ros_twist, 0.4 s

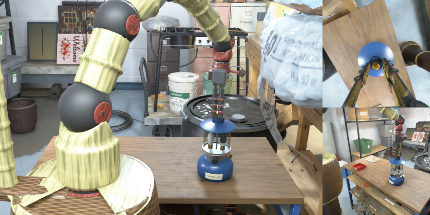R 613 -361 283, 0 0 -100, -97 24 0, 38. Camera -780 -264 810, 93 9 -35, 10 -100 1

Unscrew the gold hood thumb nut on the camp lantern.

twist: {linear: {x: -0.002, y: -0.001, z: 0.001}, angular: {x: 0.00, y: 0.00, z: -1.95}}
gripper: {position: 0.038}
